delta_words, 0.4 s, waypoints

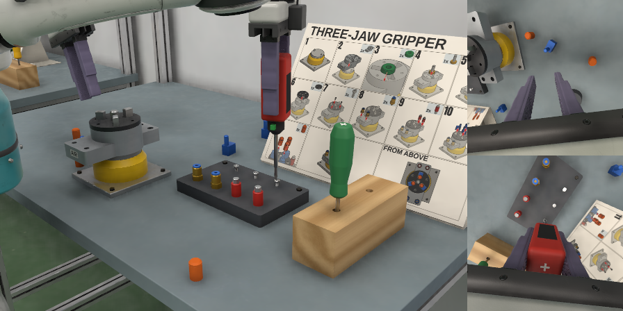R 63 242 843, 0 100 0, 36 0 93, 42. L -323 286 1119, 24 94 -24, -66 34 67, 36. Base. Camera 414, -1 37 93, 100 3 0

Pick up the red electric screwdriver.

R left 1 down 1 close 10 L right 0 B500500500
